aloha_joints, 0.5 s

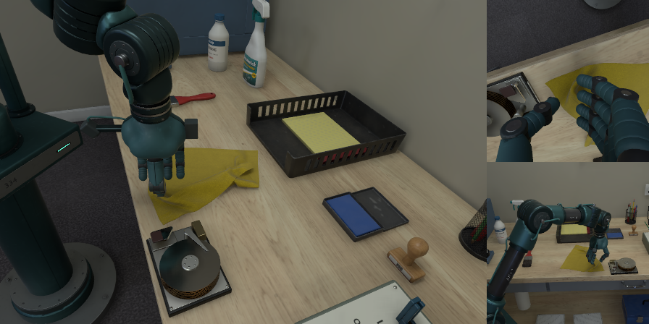R joints 9 33 83 -8 65 -120, 632 -67 80, -1 6 -100, -48 87 6, 22, tips 0 -21 144, 35 19 147, 12 20 146, -12 19 147, -35 20 146. Camera 897 -433 483, -23 75 -62, 93 36 9
[0.152, 0.577, 1.443, -0.142, 1.141, -2.097, 0.18, 0.000, -0.021, 0.144, 0.035, 0.019, 0.147, 0.012, 0.020, 0.146, -0.012, 0.019, 0.147, -0.035, 0.020, 0.146]

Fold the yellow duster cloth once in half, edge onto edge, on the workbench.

[0.225, 0.626, 1.416, -0.370, 1.103, -1.597, 0.17, 0.000, -0.022, 0.144, 0.035, 0.019, 0.147, 0.012, 0.019, 0.146, -0.012, 0.019, 0.147, -0.035, 0.019, 0.146]
